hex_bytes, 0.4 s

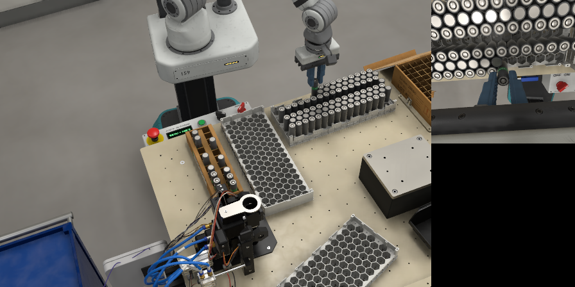R 185 1041 1106, 0 100 0, -94 0 -34, 17. Camera 1144, -7 76 65, 100 9 0

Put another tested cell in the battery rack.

80A80A862800800800E5D
